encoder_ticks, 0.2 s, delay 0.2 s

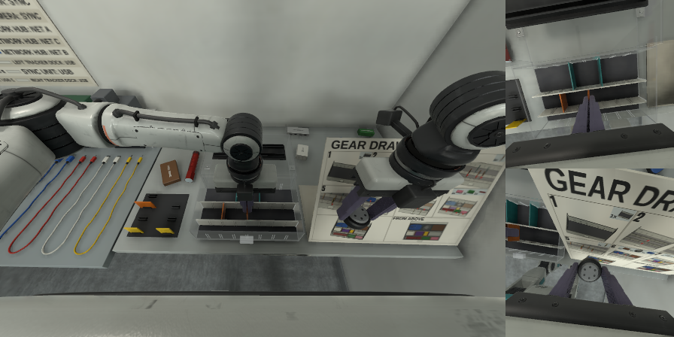R joints 92 66 -83 139 97 -95 74, 299 -234 156, 0 0 -100, 0 -100 0, 56. L joints 86 17 -95 110 84 -85 92, 354 15 72, 0 0 -100, -2 -100 0, 2. Torso joints 394. Base. Head 0 52. Camera 145 0 516, 62 0 -79, 0 -100 0
3094,2793,1104,3629,3152,966,2888,56,3029,2247,967,3304,3008,1075,3100,2,394,0,0,2048,2049,2639

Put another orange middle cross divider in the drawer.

3095,2793,1104,3629,3153,966,2888,49,3026,2248,965,3304,3005,1077,3099,0,394,0,0,2048,2050,2639
